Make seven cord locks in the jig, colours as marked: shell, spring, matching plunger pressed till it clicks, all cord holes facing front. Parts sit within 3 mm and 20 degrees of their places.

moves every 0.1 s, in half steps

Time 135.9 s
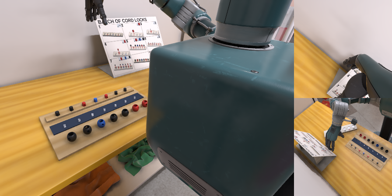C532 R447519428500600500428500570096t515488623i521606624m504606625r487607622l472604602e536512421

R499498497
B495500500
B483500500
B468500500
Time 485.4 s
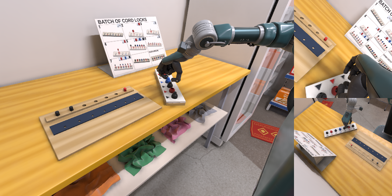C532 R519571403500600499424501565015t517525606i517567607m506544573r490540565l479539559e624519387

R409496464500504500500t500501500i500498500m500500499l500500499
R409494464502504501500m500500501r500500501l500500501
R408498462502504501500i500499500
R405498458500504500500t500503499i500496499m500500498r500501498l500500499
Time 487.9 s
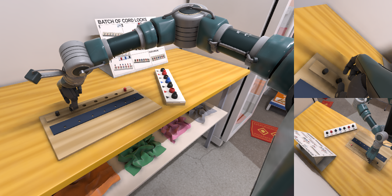C532 R433583369501600500432501573012t518528607i518566608m506544575r490540566l478539560e527514376

R500516496
R502508496
hold
hold
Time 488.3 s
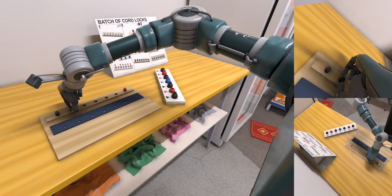C532 R433585368501600500432501574012t518528607i518566608m506544575r490540566l478539560e527515376

R501500498
Rt500503500i500497500
Rt499505500i500495500
Rt500505500
Ri501495500
Ri501495500
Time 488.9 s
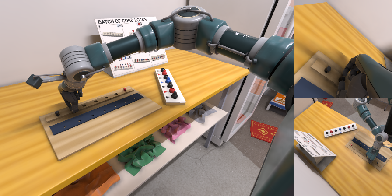C532 R433585368501600500432501574005t518533607i518561608m506544575r490540566l478539560e527515376

Rt500501500i501495500
Rt500502500i501495500
Rt500499499i500499499
Rt500502498i500497498m500500498r500500499l501500499
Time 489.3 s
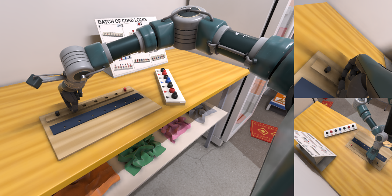C532 R433585368501600500432501574002t518533607i519557609m506544575r490540566l478539560e527515376

Rt500505496i500496496m500500497r500500497l501500497
Rt501506497i501495497
Rt501506498i501494498m500500497r500500497
Ri501494498m500500497r500500497l501500497
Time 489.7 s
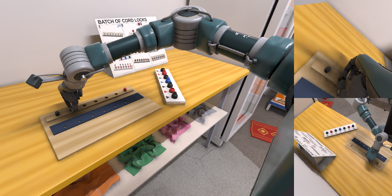C532 R433585368501600500432501574001t518534606i519557607m506544571r490540563l479539557e527515376

Rm500500497
Rm500500497r500500497
R501496498m500500497r500500497l500500498
R501484498
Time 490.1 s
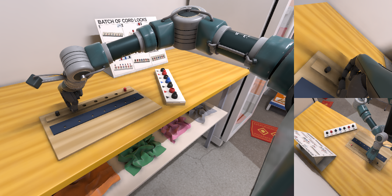C532 R433585368501600500432501574001t518534606i519556608m507544568r490540560l479539554e527515376

R503470499500502500500m500500497r500501497l500500498
R516452509500508500500
R535440520500516500500m500500497l500501499
R552450531500526500500
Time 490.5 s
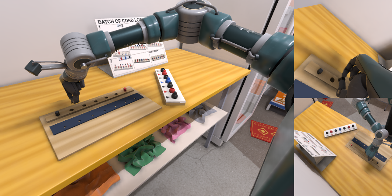C532 R436576371500600499437501578001t518534606i519556608m507544564r490541557l479540552e530510378

R557468538500532500500m500501498r499501499l500501499
R560484544500536500500
R559492545501538498500
R557498545501536498500r500502499l500501499
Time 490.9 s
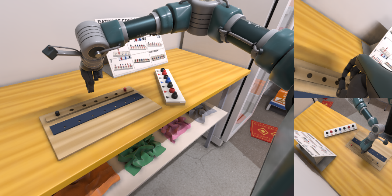C532 R449571380500600499460500591002t518534606i519556608m507545563r490542556l478541551e538506382

R557500545501536498500e527492514
R560500544501536498500e529494515
R562500542500536500500e530496515
R562500542500536500500
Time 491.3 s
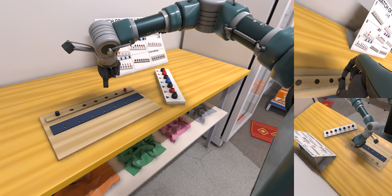C532 R462572391500600499486501599002t518534606i519556608m507545563r490543556l478542551e545504386

R560500542501538498500
R559500541501538498500
R558500543501536498500
R557498545501536498500
